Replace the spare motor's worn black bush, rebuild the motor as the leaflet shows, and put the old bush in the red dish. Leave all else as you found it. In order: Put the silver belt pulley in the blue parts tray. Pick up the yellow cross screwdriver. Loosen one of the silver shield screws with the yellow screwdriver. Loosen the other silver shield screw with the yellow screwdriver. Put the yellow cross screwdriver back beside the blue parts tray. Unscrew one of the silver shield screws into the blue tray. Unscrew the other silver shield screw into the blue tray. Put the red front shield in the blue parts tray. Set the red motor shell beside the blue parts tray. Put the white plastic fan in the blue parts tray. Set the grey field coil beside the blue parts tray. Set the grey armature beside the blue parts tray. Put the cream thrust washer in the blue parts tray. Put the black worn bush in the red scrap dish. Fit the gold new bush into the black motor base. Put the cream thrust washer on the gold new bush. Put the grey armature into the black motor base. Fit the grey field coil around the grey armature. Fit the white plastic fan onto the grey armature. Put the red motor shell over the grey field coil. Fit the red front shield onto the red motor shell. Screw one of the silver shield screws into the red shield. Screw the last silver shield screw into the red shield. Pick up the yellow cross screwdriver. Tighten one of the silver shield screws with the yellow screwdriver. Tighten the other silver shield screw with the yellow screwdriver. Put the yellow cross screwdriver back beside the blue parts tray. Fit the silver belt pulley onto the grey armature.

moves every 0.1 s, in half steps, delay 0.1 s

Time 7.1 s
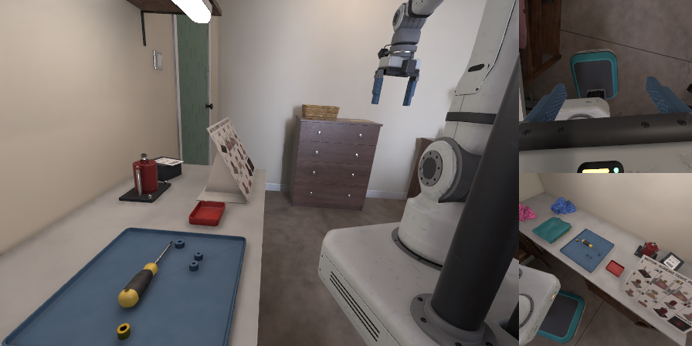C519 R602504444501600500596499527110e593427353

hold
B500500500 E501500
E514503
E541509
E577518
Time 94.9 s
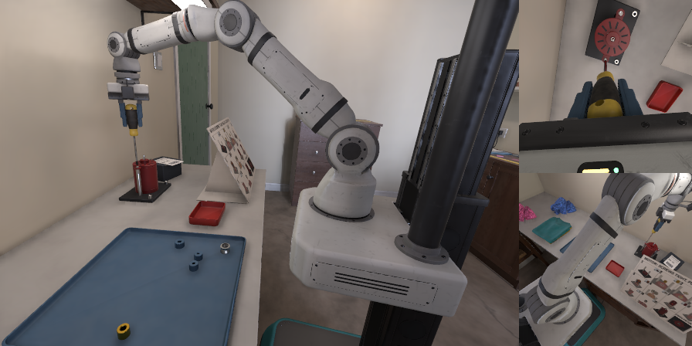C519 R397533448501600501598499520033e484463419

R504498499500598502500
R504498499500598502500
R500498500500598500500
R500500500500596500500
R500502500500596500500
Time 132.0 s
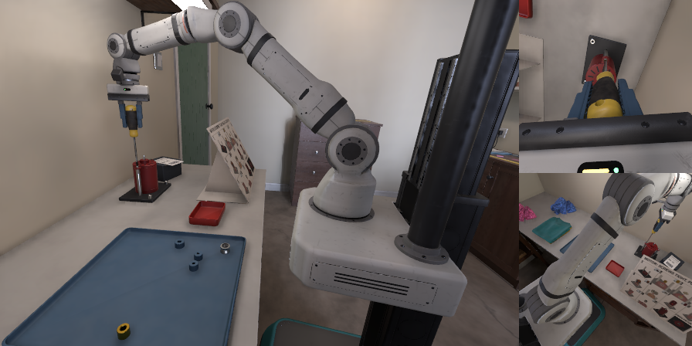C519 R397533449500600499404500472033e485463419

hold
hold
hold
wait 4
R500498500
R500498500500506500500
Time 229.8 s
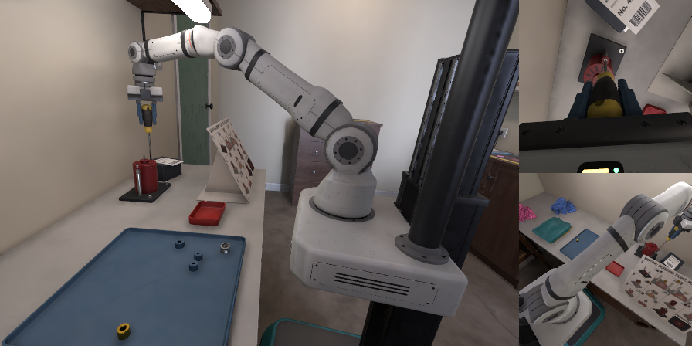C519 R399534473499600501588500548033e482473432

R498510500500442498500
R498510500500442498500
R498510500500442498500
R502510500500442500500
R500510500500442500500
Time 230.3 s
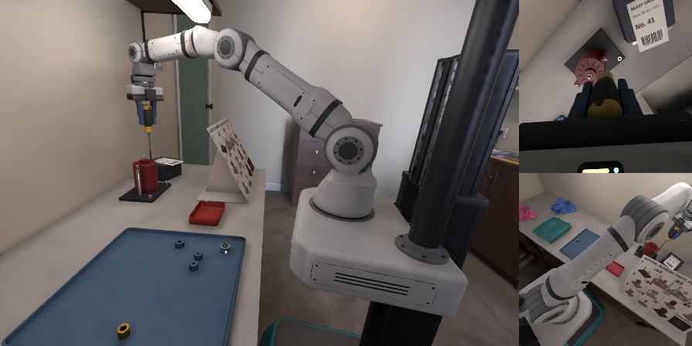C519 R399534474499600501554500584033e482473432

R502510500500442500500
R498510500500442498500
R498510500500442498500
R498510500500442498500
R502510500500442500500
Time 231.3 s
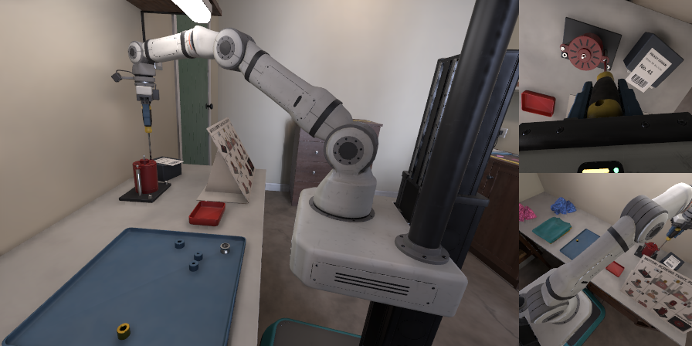C519 R399534474499600500458499591033e482474432

R502510500500442500500
R502510500500442500500
R500510500500442500500
R498510500500442498500
R498510500500442498500
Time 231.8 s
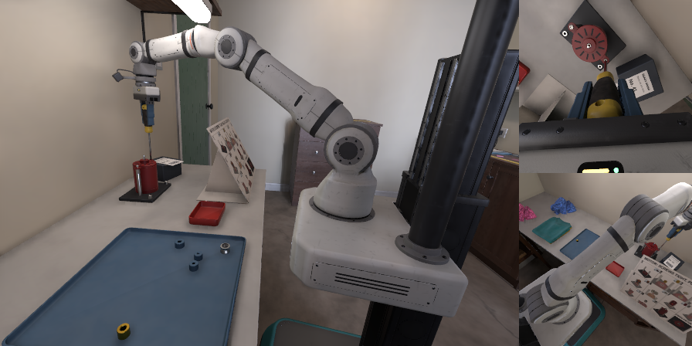C519 R399534475498600499420499560033e482474432

R500510500500442500500
R502510500500442500500
R502510500500442500500
R498510500500442498500
R498510500500442498500
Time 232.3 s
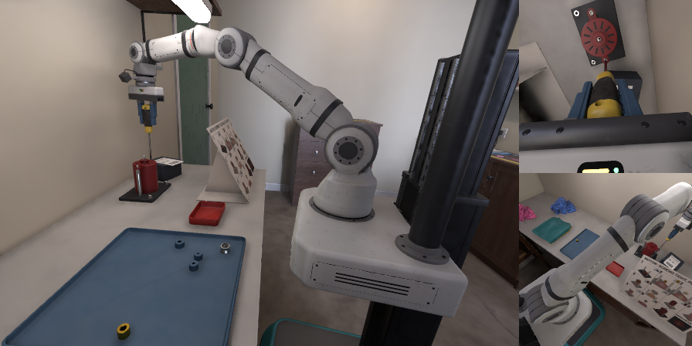C519 R398534475498600499401499514033e482474432

R498510500500442498500
R500510500500442500500
R502504500500456500500
R502500500500482500500
R502498500500502500500
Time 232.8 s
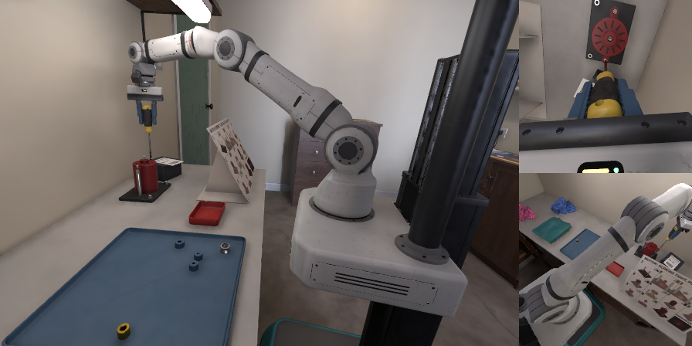C519 R398534475499600499403499475033e482474432

R498498500500508498500
R498496500500506498500
R502496500500504500500
R504494499
R502492500
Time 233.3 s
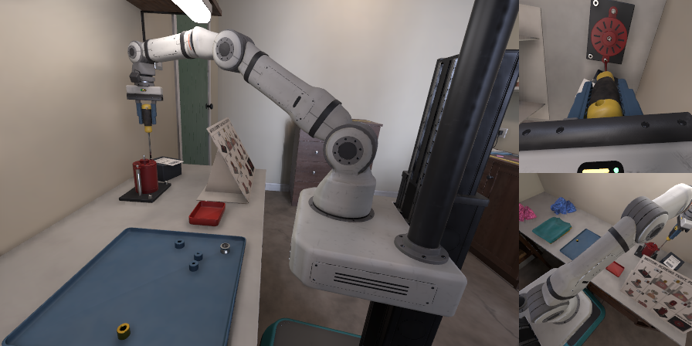C519 R398533475499600499402499480033e481474432

hold
R500498500
hold
hold
hold
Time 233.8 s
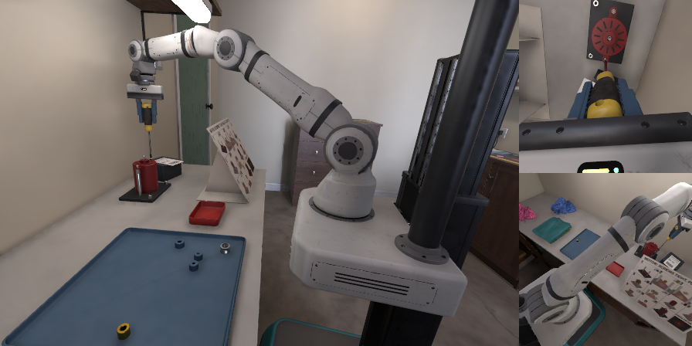C519 R398533475499600499402499480033e481474432

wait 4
R500498500500506500500
R502498500500536500500
R502500500500568500500
R502498500500586500500
R498498500500590498500
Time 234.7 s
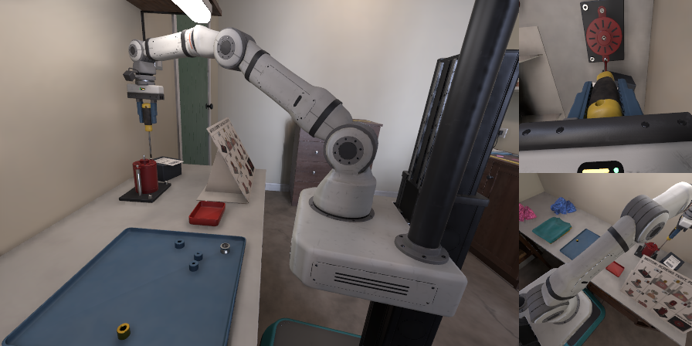C519 R399533475499600499402499519033e482473432

R498498500500592498500
R500502500500592500500
R500500500500590500500
R502498500500590500500
R502500500500592500500
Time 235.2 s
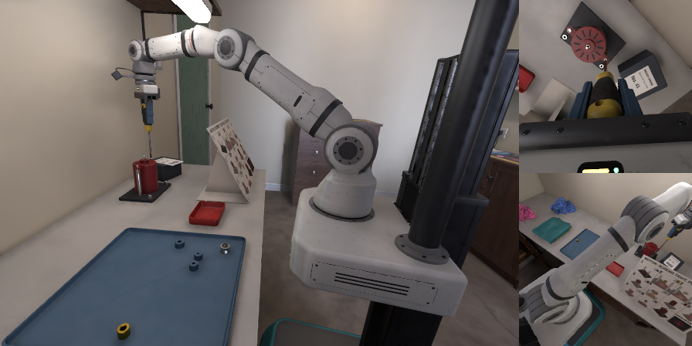C519 R399533475499600500445500584033e481474432

R502498500500592500500
R502498498500590500500
R500500498500590500500
R500500498500592500500
R500496500500592500500
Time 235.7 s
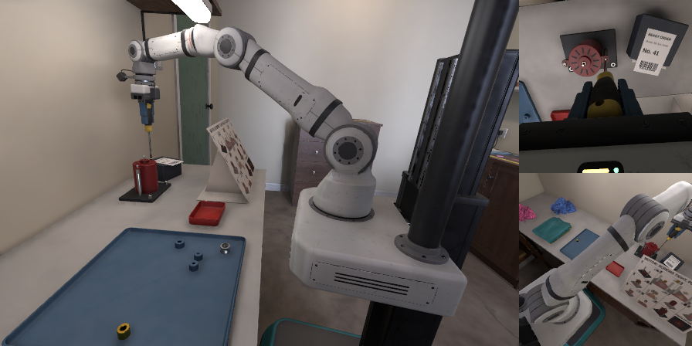C519 R399533474499600501522499597033e482473432

R501498504498592500500
R500500502498590500500
R500500500500590500500
R502498500500592500500
R500498500500592500500
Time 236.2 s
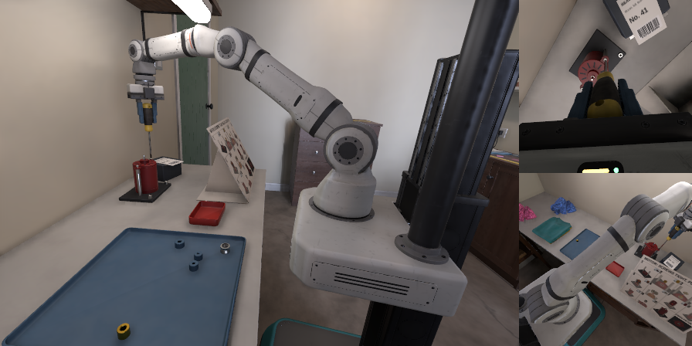C519 R399533473500600501586500552033e482473432

R500498500500586500500
R500500500500556500500
hold
hold
hold
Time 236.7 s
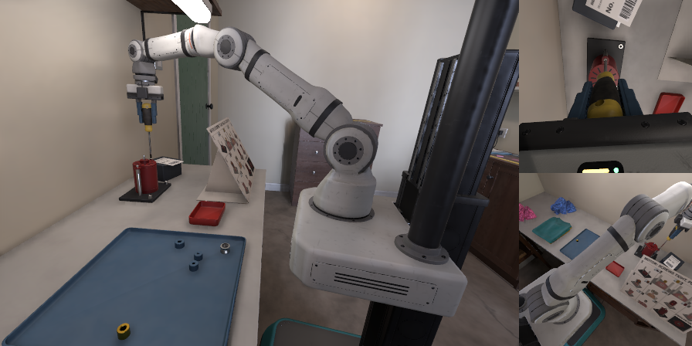C519 R399533473500600501599500513033e482473432

hold
hold
hold
R502498498
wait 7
R500500500
R500502500
R500504500
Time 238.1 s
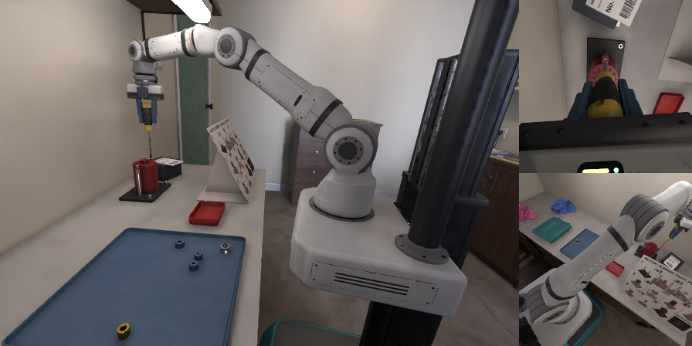C519 R399533473500600501599500514033e482473432

R500506500
R500506500
R500506500
hold
R500506500
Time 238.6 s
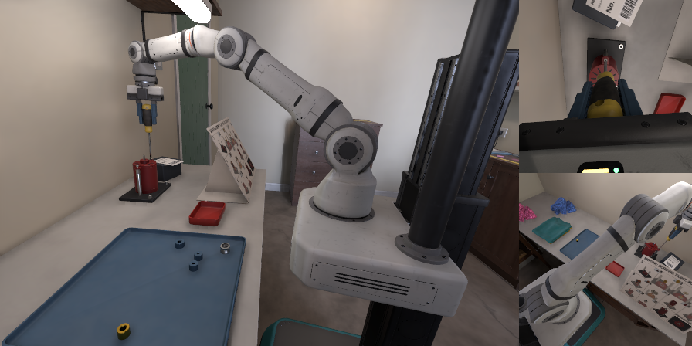C519 R399534473500600501599500514033e482473432

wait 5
R500506500
R500508500
hold
R498510500500488498500
R498510500500468498500
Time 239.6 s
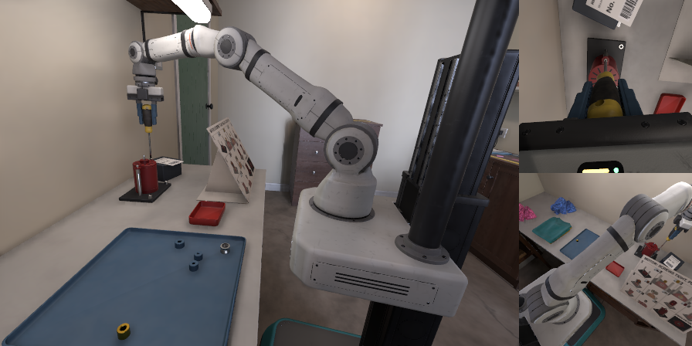C519 R399534473500600501599500514033e482473432

R502510500500450500500
R500510500500444500500
R502510500500442500500
R498510500500442498500
R498510500500442498500
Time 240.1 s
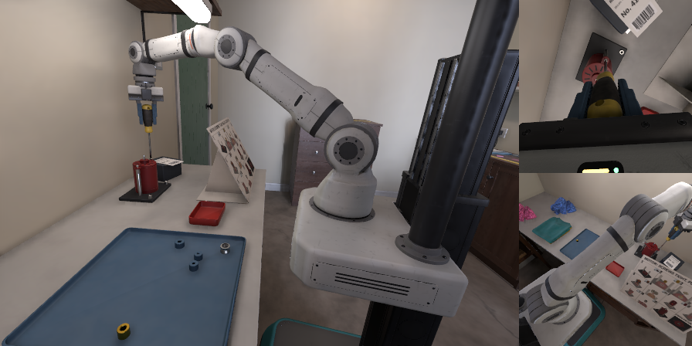C519 R399534473499600501584500554033e482473432

R498510500500442498500
R502510500500442500500
R500510500500442500500
R498510500500442498500
R498510500500442498500
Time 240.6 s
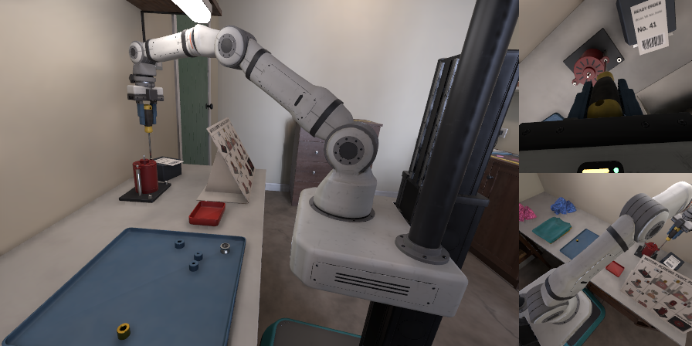C519 R399534474499600501547500588033e481474432

R502510500500442500500
R500510502498442500500
R498510500500442498500
R498510500500442498500
R500510500500442500500
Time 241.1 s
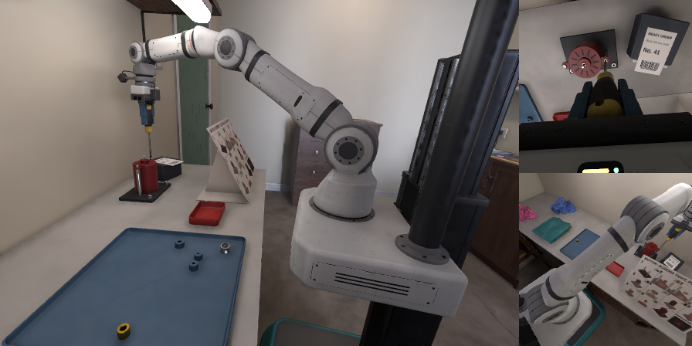C519 R399534474499600500499500600033e481474432

R500510500500442500500
R500510500500442500500
R500510500500442500500
R502508500500442500500
R502510500500442500500
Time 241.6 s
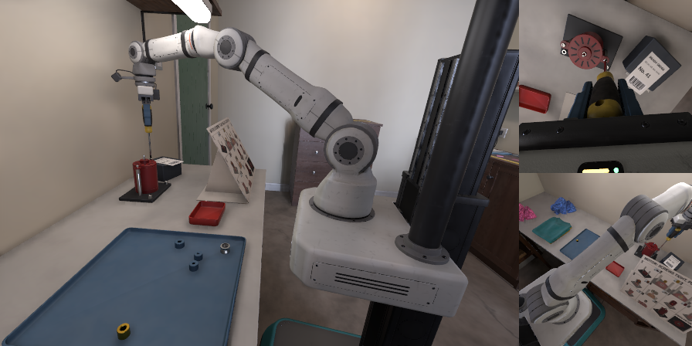C519 R399534474498600500451499587033e482473432

R498510500500442498500
R498510500500442498500
R498510500500442498500
R500510500500442500500
R500510500500442500500
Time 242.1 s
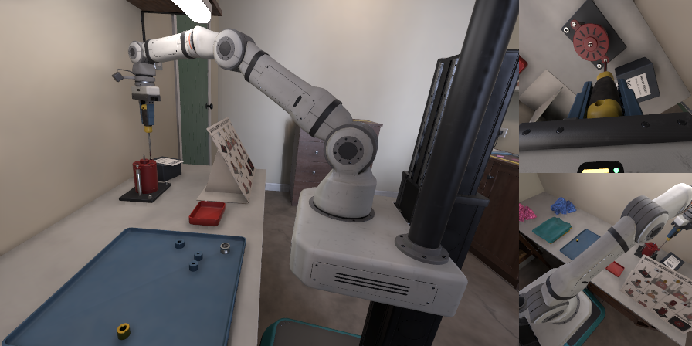C519 R399534475499600499415499553033e481474432

R500510500500442500500
R500510500500442500500
R500510500500442500500
R500510500500442500500
R500510500500442500500
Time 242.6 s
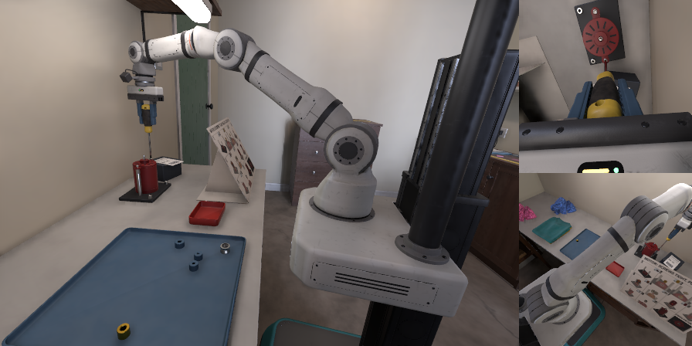C519 R398534475499600499400499506033e481474432

R502504500500456500500
R498498500500480498500
R498498500500500498500
R502498500500508500500
R504496499500508502500
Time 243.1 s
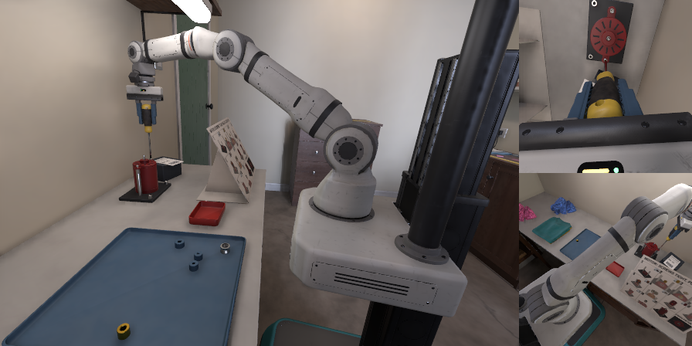C519 R398534475500600499401500484033e481474432

R502494500
R500492500
hold
R502494500
hold
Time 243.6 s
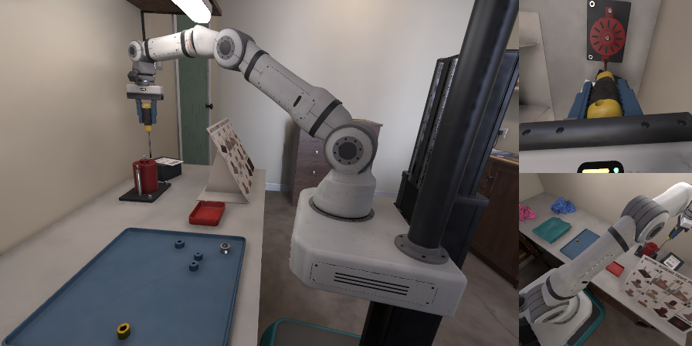C519 R398533475499600499401499487033e482474432

hold
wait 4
R500498500
R500498500500520500500
R498498500500554498500
R498500500500580498500
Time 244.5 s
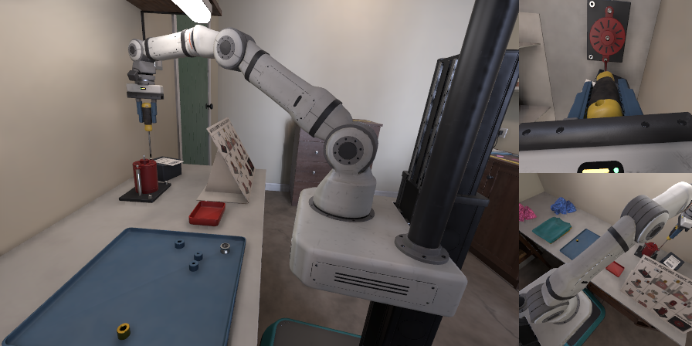C519 R398532475499600499400499496033e481474432

R500500500500588500500
R500500500500590500500
R502496500500590500500
R500498500500592500500
R502498500500592500500
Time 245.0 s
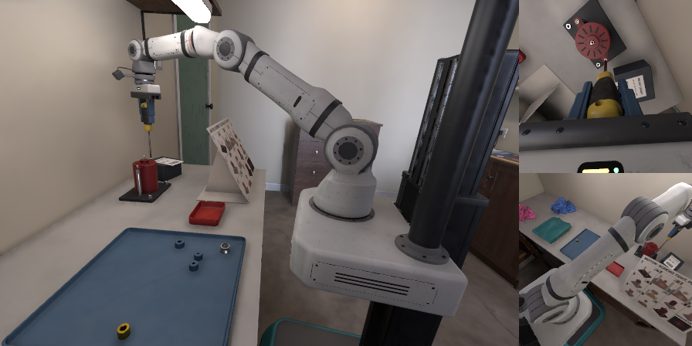C519 R399533475499600499426500567033e481474432

R502498500500592500500
R502498500500590500500
R500500500500590500500
R500498500500590500500
R502500502498592500500
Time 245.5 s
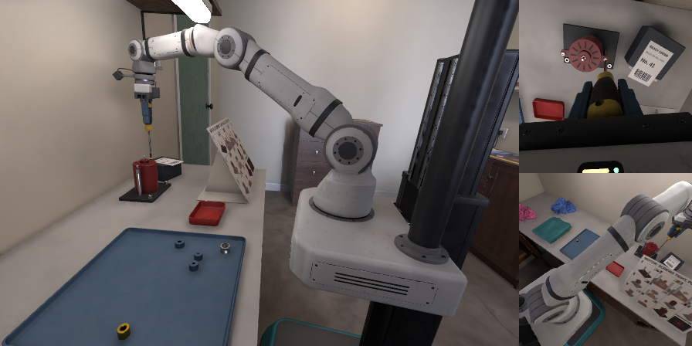C519 R399532474499600501497499600033e482473432

R502500502498592500500
R502498500500592500500
R498498500500590498500
R498500498500590498500
R500502500500592500500
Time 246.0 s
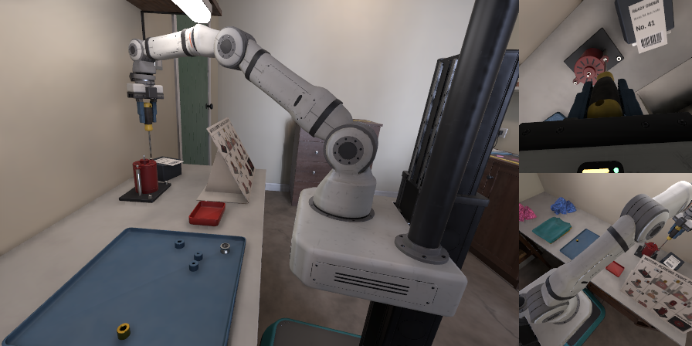C519 R399532474500600500570500572033e481474432

R500498500500592500500
R502496500500592500500
R502500500500572500500
R500500500500538500500
hold
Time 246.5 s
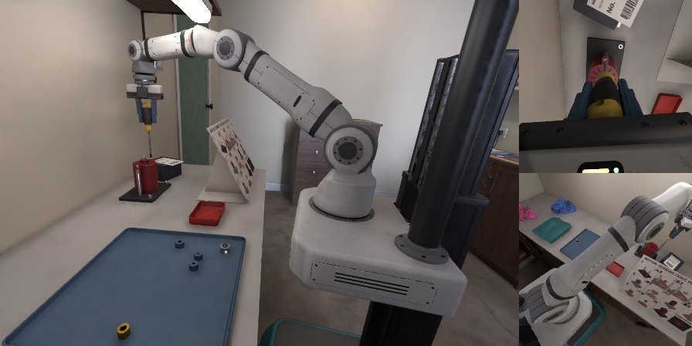C519 R399533473500600500600499508033e481474432

hold
hold
hold
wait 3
R500502500
R500504500
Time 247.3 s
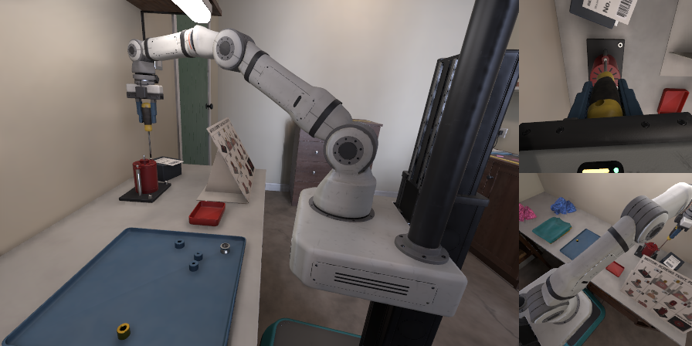C519 R398533473501600500600499507033e481474432

R500506500
R502504500
R502506500
hold
R500506500
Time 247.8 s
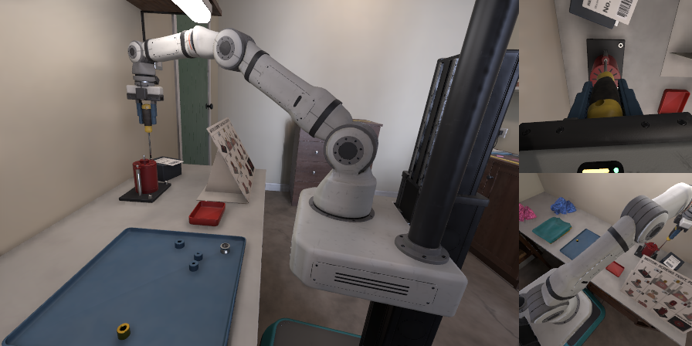C519 R399534473500600500600500507033e481474432

R500506500
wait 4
R500506500
R500508500
hold
R502510500500488500500
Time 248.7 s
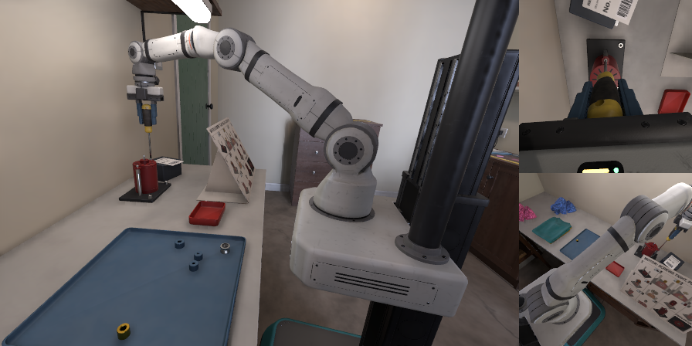C519 R399534473500600500600500507033e481474432

R502510500500468500500
R502510500500450500500
R498510500500444498500
R498510500500442498500
R498510500500442498500
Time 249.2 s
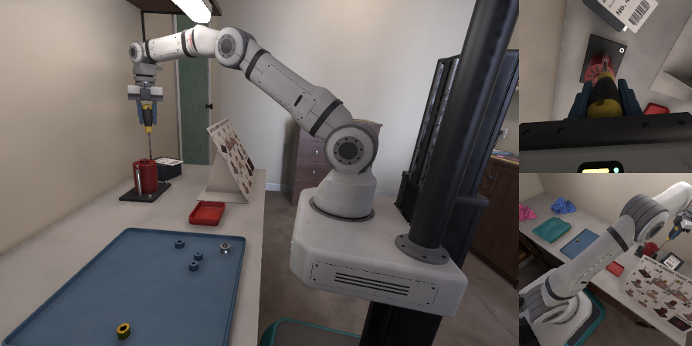C519 R399534473500600501590500544033e482473432

R502510500500442500500
R502510500500442500500
R498510500500442498500
R498510500500442498500
R498510500500442498500
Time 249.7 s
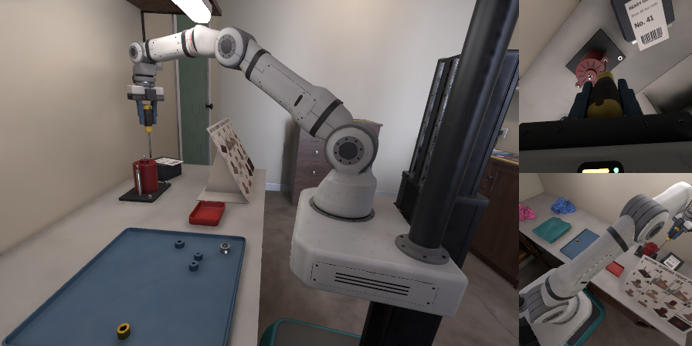C519 R399534474499600501558500582033e482474432

R502512500500442500500
R502510500500442500500
R502510500500442500500
R498510500500442498500
R498510500500442498500
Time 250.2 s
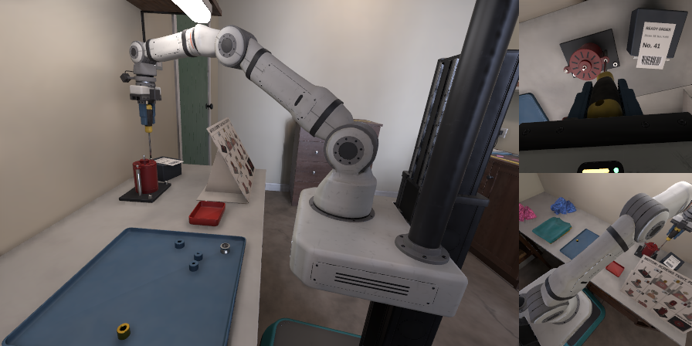C519 R399534474498600500511500599033e482473432

R498512500500442498500
R502510500500442500500
R502510500500442500500
R498510500500442498500
R498510500500442498500
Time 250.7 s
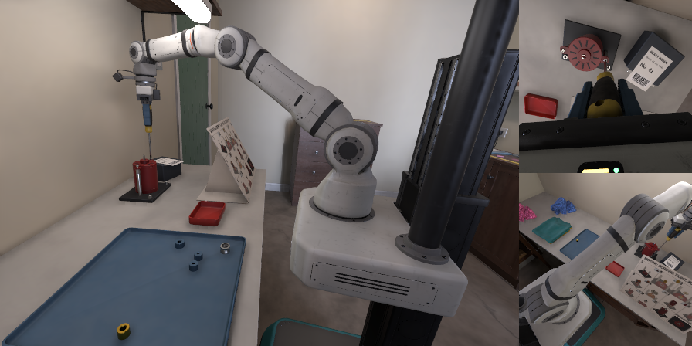C519 R399534474498600500462499593033e482473432

R498510500500442498500
R500510500500442500500
R500510500500442500500
R500510500500442500500
R502510500500442500500
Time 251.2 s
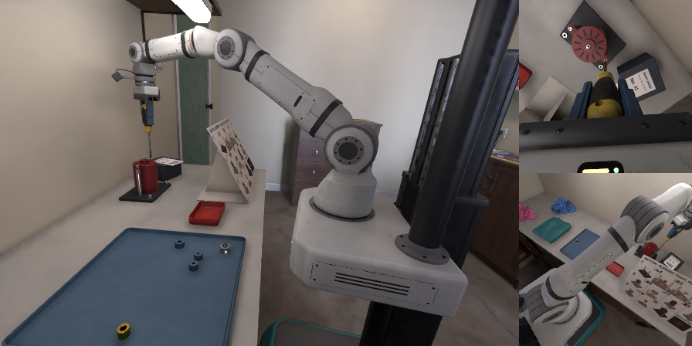C519 R399534475499600499422499563033e482474432

R502510500500442500500
R498510500500442498500
R498510500500442498500
R498510500500442498500
R500510500500442500500
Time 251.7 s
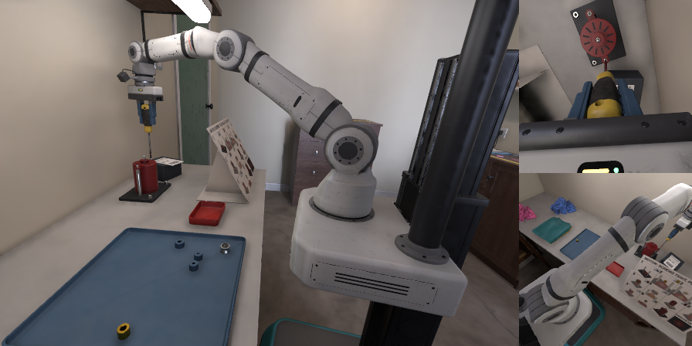C519 R398534475499600499402499518033e481474432

R500510500500442500500
R500506500500456500500
R502500500500480500500
R502498500500500500500
R502498500500508500500
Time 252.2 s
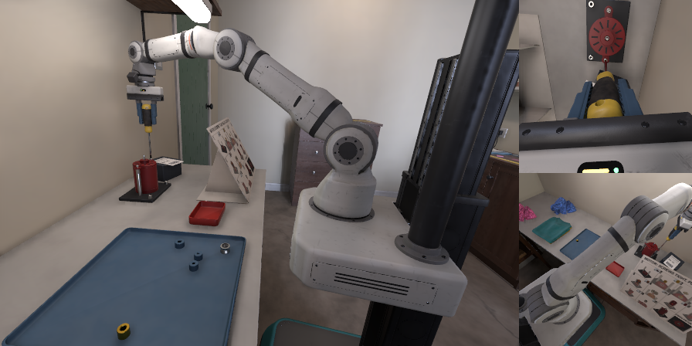C519 R398534475499600499401499490033e482474432

R502496500500508500500
hold
R500494500
R500494500
R500494500
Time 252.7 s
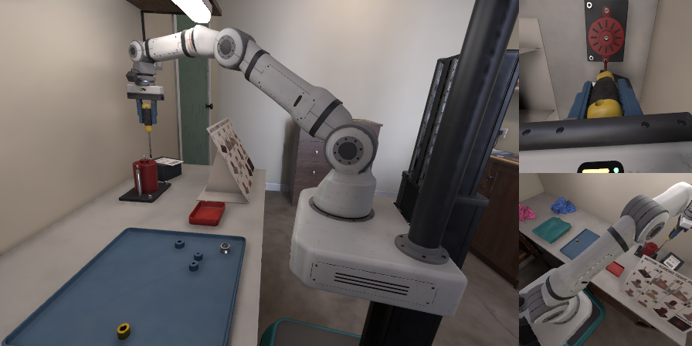C519 R398533475499600499400499493033e482474432

hold
hold
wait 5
R500500500500506500500
R500500500500536500500
R498500500500568498500
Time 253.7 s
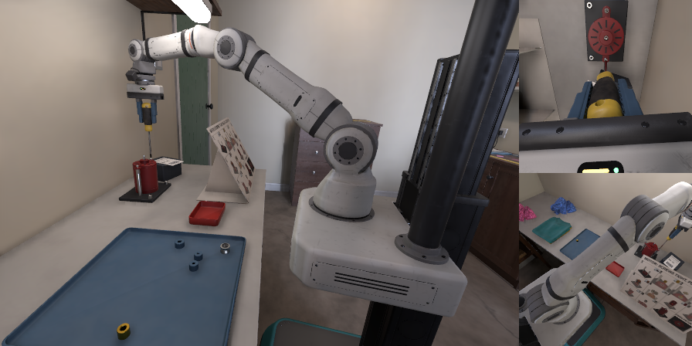C519 R398533475499600499400499497033e482474432

R498498500500586498500
R500498500500590500500
R500498500500592500500
R502498500500592500500
R502500500500590500500
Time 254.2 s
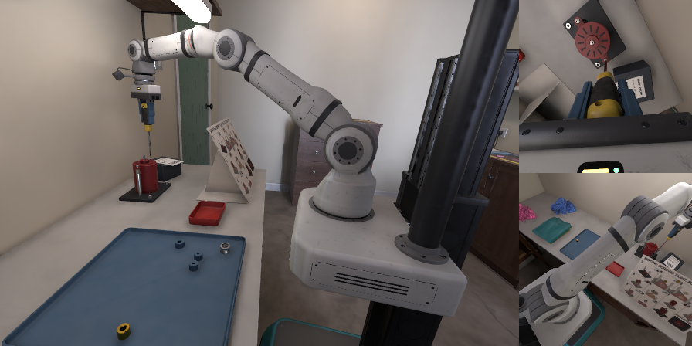C519 R399532475499600499426500567033e481474432

R502500500500590500500
R502498500500592500500
R500498500500592500500
R500498498500590500500
R500498498500590500500
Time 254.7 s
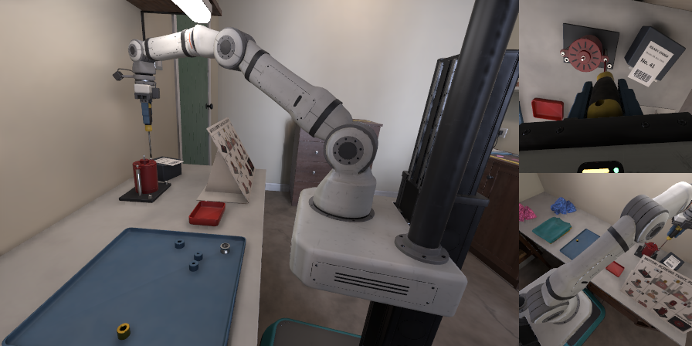C519 R399533474499600500496499600033e482473432

R502498502498592500500
R503500504498592500500
R502498500500592500500
R498498500500590498500
R500498498500590500500
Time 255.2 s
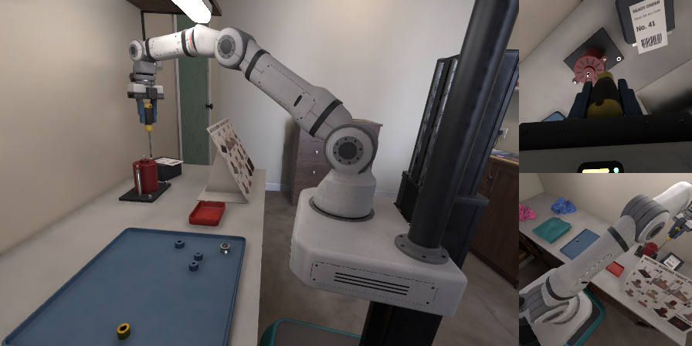C519 R399532474500600501569500572033e482474432

R502502502500592500500
R502498500500592500500
R500498498500586500500
R500500500500556500500
hold
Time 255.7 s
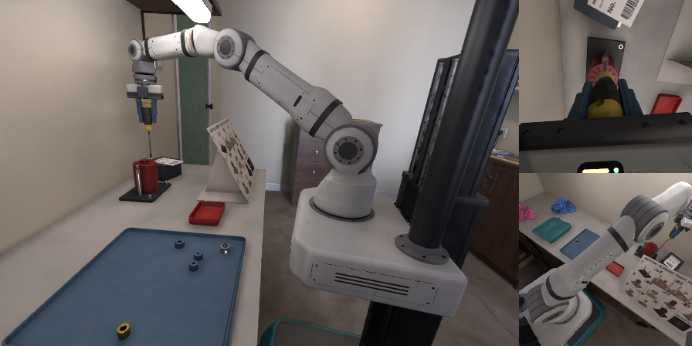C519 R398533473500600500600500504033e482473432

hold
hold
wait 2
R500500500
R500502500
R500504498
